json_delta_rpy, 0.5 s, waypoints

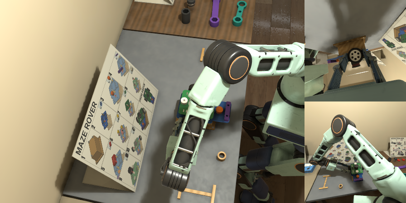R 338 241 79, 18 -85 -50, 98 21 0, 54. Base. Camera 148 757 1140, 28 -44 -85, -90 -42 -8

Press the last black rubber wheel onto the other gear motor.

{"arm": {"position": {"x": 1.0, "y": -6.6, "z": 0.0}, "rotation": {"roll": -0.1, "pitch": 0.0, "yaw": -0.1}, "grip": 0.31}, "base": {"forward": -0.2, "left": 0.0, "turn_left": 0.0}}
